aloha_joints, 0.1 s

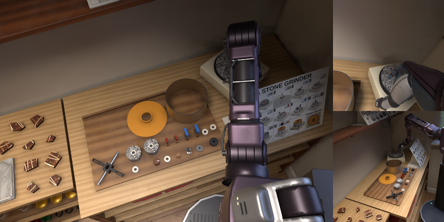R joints -11 117 -96 110 139 46 58, 86 -620 207, 38 -6 -92, -8 -100 4, 35, tips 13 6 105, 13 69 105, 5 37 61, -9 33 55, -18 33 50. Torso joints 783. Base. Camera 205 74 1156, 11 -46 -88, -99 -11 -7
[-0.191, 2.050, -1.671, 1.922, 2.430, 0.808, 1.014, 0.43, 0.013, 0.006, 0.105, 0.013, 0.069, 0.105, 0.005, 0.037, 0.061, -0.009, 0.033, 0.055, -0.018, 0.033, 0.050, 0.783, 0.000, 0.000, 0.000]

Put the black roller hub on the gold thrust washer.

[-0.187, 2.023, -1.610, 1.883, 2.339, 0.793, 0.956, 0.47, 0.013, 0.005, 0.104, 0.013, 0.073, 0.105, 0.005, 0.037, 0.063, -0.008, 0.034, 0.056, -0.018, 0.033, 0.050, 0.783, 0.000, 0.000, 0.000]
